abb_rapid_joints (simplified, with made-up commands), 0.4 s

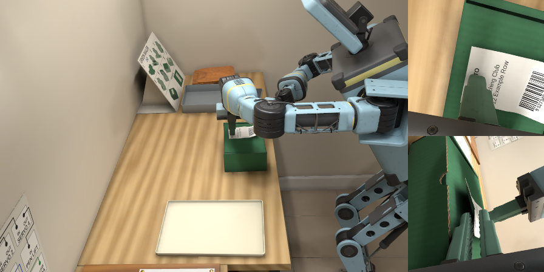R joints 86 46 -84 123 -11 -15 -8, 477 2 99, 47 87 -14, 20 5 98, 10. L joints 122 21 -93 84 -85 80 -16, 563 56 94, 3 -14 -99, -98 -19 0, 0. Torso joints 366. Base. Camera 266 1580 970, 23 -84 -50, -97 -22 -7
T_ROB_R: MoveAbsJ [86.5,46.0,-84.5,122.8,-11.3,-15.3,-8.2], v10, fine, tool0;
T_ROB_R: g_MoveTo 10.0;
T_ROB_L: MoveAbsJ [122.4,21.2,-93.1,84.4,-85.4,80.3,-16.0], v10, fine, tool0;
T_ROB_L: g_MoveTo 0.0;
Set_torso [366.4];
Set_base [0.0,0.0,0.0];

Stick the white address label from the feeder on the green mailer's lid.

T_ROB_R: MoveAbsJ [86.0,51.4,-83.7,126.5,-11.1,-13.7,-7.9], v80, fine, tool0;
T_ROB_L: MoveAbsJ [122.0,21.1,-93.3,84.2,-85.6,80.0,-16.2], v10, fine, tool0;
